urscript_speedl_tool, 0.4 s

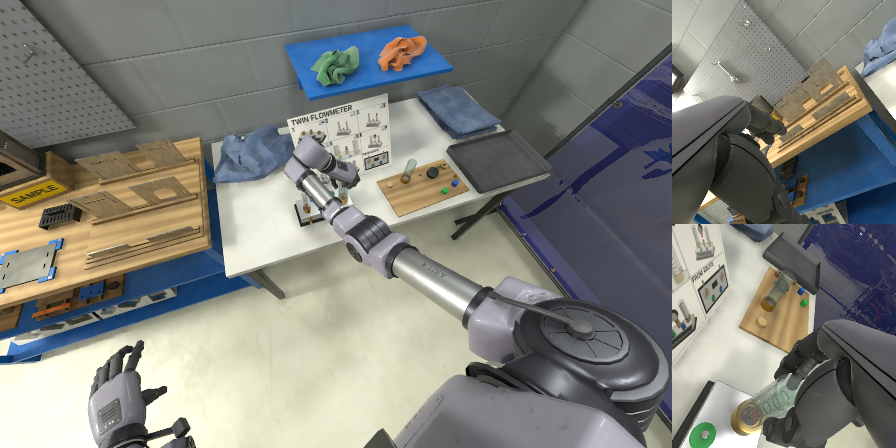R 27 662 516, 0 100 0, 98 0 19, 37, tips 13 21 124, 23 72 125, 5 72 125, -12 43 56, -28 40 51. L -422 598 -54, -35 88 33, 49 47 -73, 96, tips 15 12 123, 26 -105 124, 5 -106 125, -16 -106 122, -40 -102 103. Base. Head -39 62. Camera 1614, 0 88 47, 100 0 0

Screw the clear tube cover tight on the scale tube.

speedl(in_tool([0.000, -0.001, 0.000, 0.01, 0.00, -1.84]), a=5) # right
rq_move(139) # right
set_thumb([0.001, -0.002, 0.000]) # right
set_index([0.000, 0.001, 0.000]) # right
set_middle([0.000, 0.006, 0.000]) # right
set_ring([0.000, -0.006, 0.020]) # right
set_little([0.000, -0.006, 0.017]) # right
speedl(in_tool([0.000, 0.000, 0.000, 0.00, 0.00, 0.00]), a=5) # left
rq_move(0) # left
set_thumb([0.000, 0.000, 0.000]) # left
set_index([0.000, 0.000, 0.000]) # left
set_middle([0.000, 0.000, 0.000]) # left
set_ring([0.000, 0.000, 0.000]) # left
set_little([0.000, 0.000, 0.000]) # left
set_base([0.000, 0.000, 0.000])
set_head([0.00, 0.00])
